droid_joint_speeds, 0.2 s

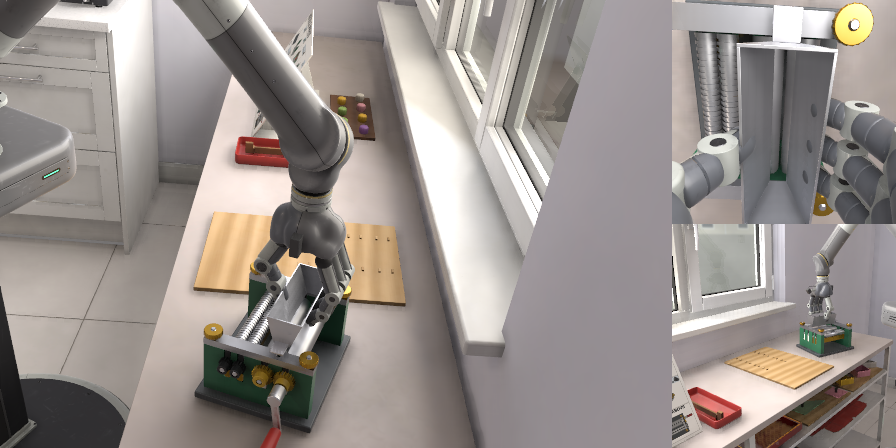R joints -22 38 -7 99 -7 50 -10, 601 165 170, 0 0 -100, 99 17 0, 40, tips 0 -35 175, 30 29 177, 0 28 177, -30 28 178. Torso joints 779. Base. Camera 961 -597 858, -32 78 -54, 89 44 10

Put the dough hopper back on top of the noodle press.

[0.00, 0.02, 0.00, 0.01, 0.01, -0.03, 0.01, 0.84, 0.000, 0.000, 0.000, 0.000, -0.008, 0.003, 0.000, -0.008, -0.002, 0.000, -0.005, 0.003, 0.000, 0.000, 0.000, 0.00]
